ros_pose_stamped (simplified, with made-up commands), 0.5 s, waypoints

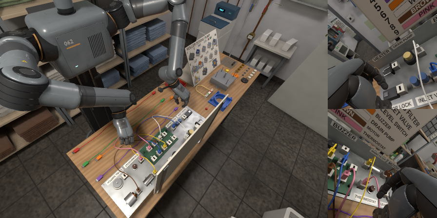R 461 -99 124, 2 -15 -99, 93 -37 7, 9, tips 17 28 123, 25 65 125, 6 44 75, -13 40 66. L 509 279 125, 1 10 -100, -96 -28 -4, 10, tips 16 -28 123, 25 -65 125, 6 -44 75, -13 -40 67. Base. Camera 791 -278 858, -36 49 -79, 75 66 8
right_pose: {position: {x: 0.4611, y: -0.0992, z: 0.1236}, orientation: {x: 0.826, y: 0.558, z: -0.034, w: 0.068}}
right_gripper: {position: 0.0094}
right_thumb: {thumb_x: 0.0170, thumb_y: 0.0284, thumb_z: 0.1235}
right_index: {index_x: 0.0251, index_y: 0.0647, index_z: 0.1248}
right_middle: {middle_x: 0.0056, middle_y: 0.0438, middle_z: 0.0751}
right_ring: {ring_x: -0.0131, ring_y: 0.0401, ring_z: 0.0663}
left_pose: {position: {x: 0.5091, y: 0.2789, z: 0.1248}, orientation: {x: -0.798, y: 0.600, z: 0.024, w: 0.043}}
left_gripper: {position: 0.0097}
left_thumb: {thumb_x: 0.0163, thumb_y: -0.0280, thumb_z: 0.1233}
left_index: {index_x: 0.0251, index_y: -0.0648, index_z: 0.1249}
left_middle: {middle_x: 0.0056, middle_y: -0.0436, middle_z: 0.0747}
left_ring: {ring_x: -0.0131, ring_y: -0.0402, ring_z: 0.0668}
base: {forward: 0.0000, left: 0.0000, turn_left: 0.000}

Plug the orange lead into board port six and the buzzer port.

right_pose: {position: {x: 0.3992, y: -0.2010, z: 0.1073}, orientation: {x: 0.768, y: 0.594, z: -0.127, w: 0.202}}
right_gripper: {position: 0.0097}
right_thumb: {thumb_x: 0.0170, thumb_y: 0.0279, thumb_z: 0.1235}
right_index: {index_x: 0.0249, index_y: 0.0650, index_z: 0.1249}
right_middle: {middle_x: 0.0056, middle_y: 0.0438, middle_z: 0.0746}
right_ring: {ring_x: -0.0131, ring_y: 0.0401, ring_z: 0.0665}
left_pose: {position: {x: 0.4110, y: 0.3402, z: 0.1070}, orientation: {x: -0.784, y: 0.578, z: 0.135, w: 0.185}}
left_gripper: {position: 0.0099}
left_thumb: {thumb_x: 0.0157, thumb_y: -0.0274, thumb_z: 0.1233}
left_index: {index_x: 0.0250, index_y: -0.0649, index_z: 0.1249}
left_middle: {middle_x: 0.0056, middle_y: -0.0439, middle_z: 0.0746}
left_ring: {ring_x: -0.0132, ring_y: -0.0401, ring_z: 0.0662}
base: {forward: 0.0001, left: 0.0000, turn_left: 0.000}
